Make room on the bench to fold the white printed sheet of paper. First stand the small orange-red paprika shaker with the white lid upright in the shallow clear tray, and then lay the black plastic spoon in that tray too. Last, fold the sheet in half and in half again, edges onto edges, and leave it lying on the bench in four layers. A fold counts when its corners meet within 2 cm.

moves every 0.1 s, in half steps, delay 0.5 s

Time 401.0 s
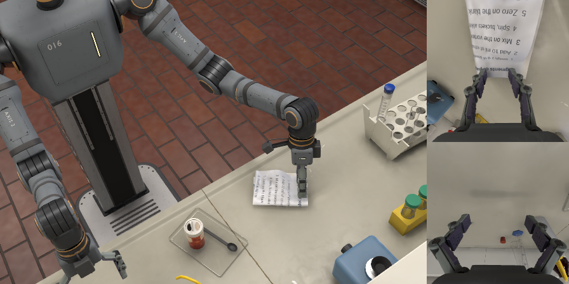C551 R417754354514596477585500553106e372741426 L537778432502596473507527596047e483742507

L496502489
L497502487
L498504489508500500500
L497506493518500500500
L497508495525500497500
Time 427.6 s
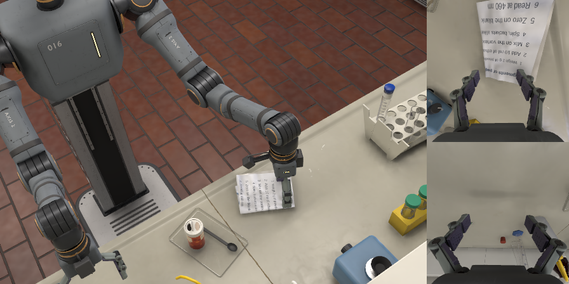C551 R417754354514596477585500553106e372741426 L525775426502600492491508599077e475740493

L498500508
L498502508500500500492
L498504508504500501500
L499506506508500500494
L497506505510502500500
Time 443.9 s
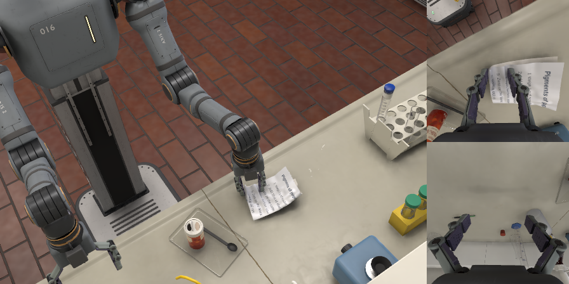C551 R417742354514596477585500553106e372728426 L504780433506600501599494516041e457743499

L502500502498500518500
L502500502498500518500
L502498502498500516500
L500498502497500512505
L498500502
L496500501499500504509
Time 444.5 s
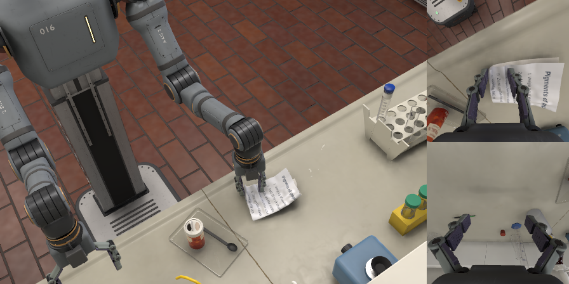C551 R417742353514596477585500553106e372728426 L504780433502600500599498516041e459742499

L494500501
L494500501499500504507
L494500501499500506500
L493498503498500508504
L494498501497500512500
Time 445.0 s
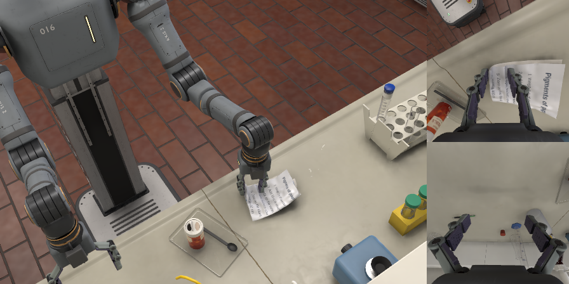C551 R417742354514596477585500553106e372728426 L504780433493600499599507515043e463740500

L496496501497500514500
L498494502498500520500
L500494502496500526500
L502492502495500530500
L502492502495500530500
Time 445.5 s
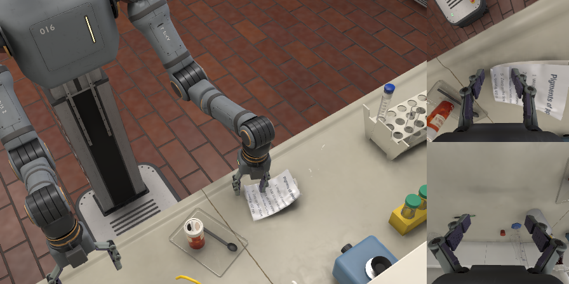C551 R417742354514596477585500553106e372728426 L503780433489599498598511515058e464740500

L502494502497500522500
L500496502497500514500
L500498502498500508500
L498500502
hold
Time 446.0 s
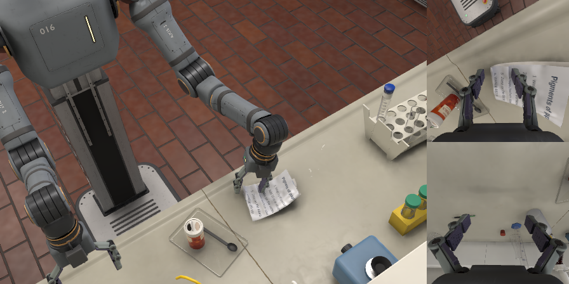C551 R417742354514596477585500553106e372728426 L503778433474596496595527515058e469737500

hold
L502500502499500506492
L507500504498500510484
L511500505497500514500
L513500505497500514481
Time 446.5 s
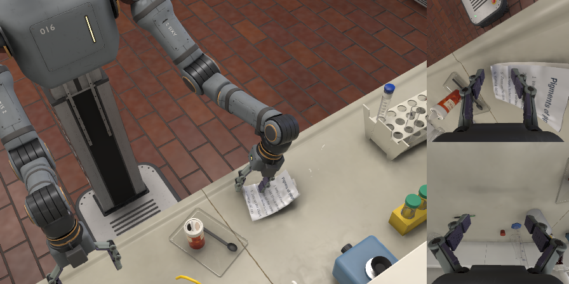C551 R417742354514596477585500553106e372728426 L503778433466594495593535514058e473735500

L511500505
L509500504499500506491
L507502504500500500500
L507502504501500494490
L507504504503500488500
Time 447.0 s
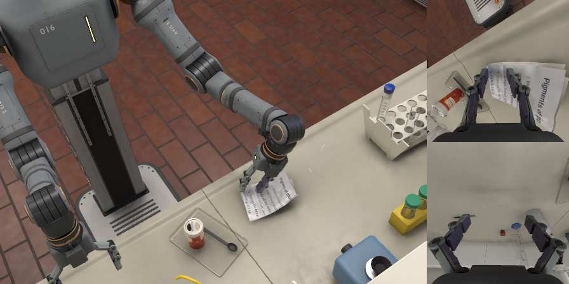C551 R417742354514596477585500553106e372728426 L505778433459591493590541514035e476732499

L505504503502500482492
L503504503502500480500
L502504500503500478500
L498504502503500476500
L498502502504500474500
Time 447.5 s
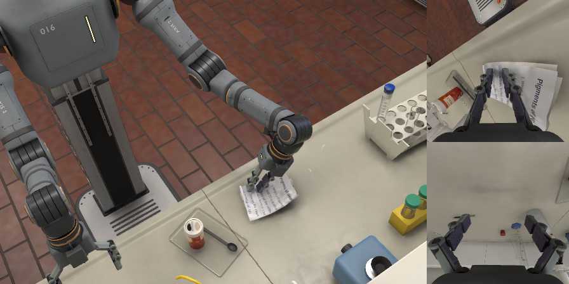C551 R417742354514596477585500553106e372728426 L507779434459591494590542514019e477731499

L496502501503500476500
L496502501504500480504
L496500501504500484500
L494500501503500488507
L492500500502500492500
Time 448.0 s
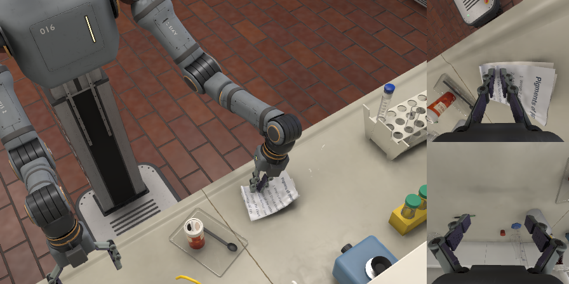C551 R417742354514596477585500553106e372728426 L508779434473596495595527515013e474734500

L491500502501500494505
L491500502501500494500
L491500502501500494504
L492500500
L492500500501500496504
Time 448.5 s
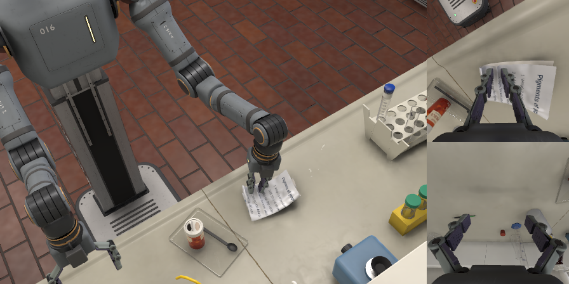C551 R417742354514596477585500553106e372728426 L508780433486599498598515515020e469737500

L492500500
L492500500500500498505
L492500500500500498500
L491500502
L493500503501500496500
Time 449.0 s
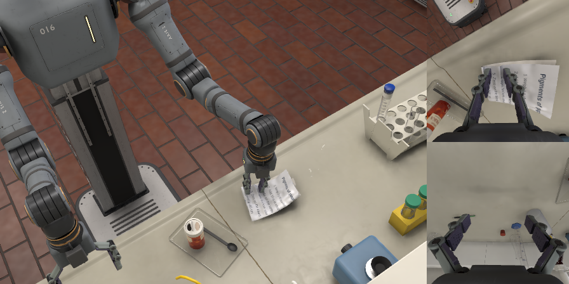C551 R417742354514596477585500553106e372728426 L506780433490599498598510515029e466739500

L495500503501500494500
L498500502
hold
hold
hold
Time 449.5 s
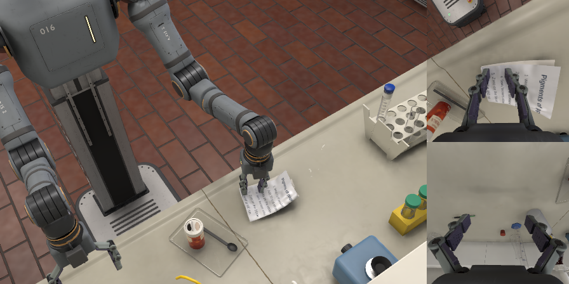C551 R417742354514596477585500553106e372728426 L505780433492600499598508515036e465740500

hold
L500500500500500502500
L498502500499500504504
hold
L496502501500500502508
L494502501500500498500
L492502500501500496500
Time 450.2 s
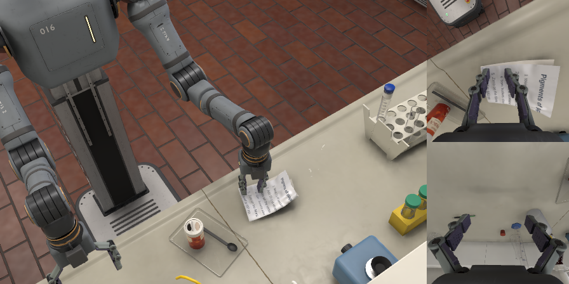C551 R417742354514596477585500553106e372728426 L505780433494600499599506515036e463740500

L491502502502500492500
L493502503502500492500
L496504501502500490500
L498504502502500492500
L498504502501500494500
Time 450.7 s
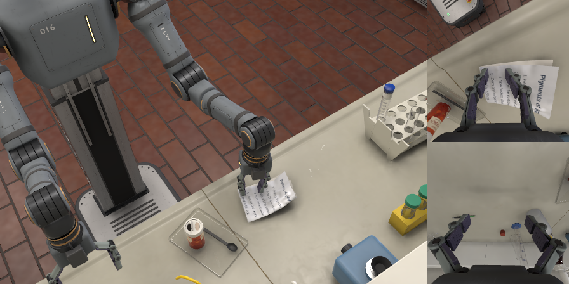C551 R417742354514596477585500553106e372728426 L504780433493600499599507515044e463740500

hold
hold
L500504502500500498500
hold
hold
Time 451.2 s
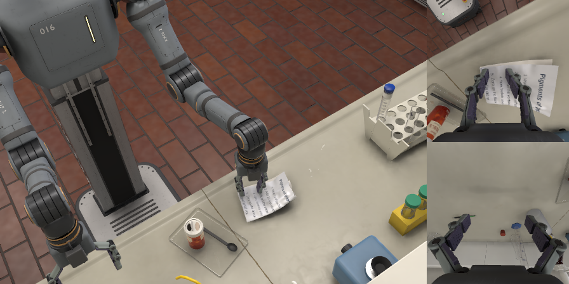C551 R417742354514596477585500553106e372728426 L503780433498600500599502515044e461741499

hold
L500502502499500504500
L500500502497500512500
L502498502498500518500
L501498504497500522500
